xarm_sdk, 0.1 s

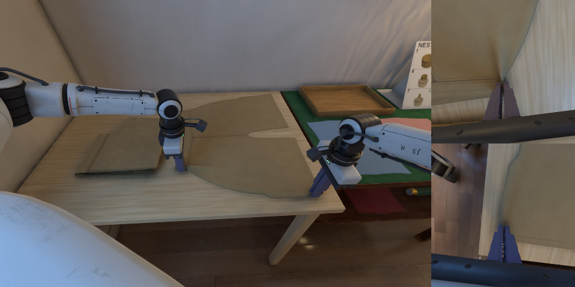R 570 -83 795, 0 1 -100, 86 52 0, 3. L 451 344 796, 2 1 -100, -85 -52 -2, 5. Base. Head 29 45. Camera 141 39 1325, 62 34 -70, 48 -88 0
right.set_servo_cartesian([570.4, -83.3, 794.6, 179.9, -0.3, 121.1])
right.set_gripper_position(21)
left.set_servo_cartesian([451.3, 343.6, 795.8, -179.1, -0.2, -58.4])
left.set_gripper_position(36)
base.move(0.0, 0.0, 0.0)
head.move(28.5, 44.8)

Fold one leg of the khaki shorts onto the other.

right.set_servo_cartesian([568.9, -84.6, 795.1, 180.0, -0.3, 121.1])
right.set_gripper_position(38)
left.set_servo_cartesian([448.7, 343.3, 795.3, -179.4, 0.1, -58.4])
left.set_gripper_position(0)
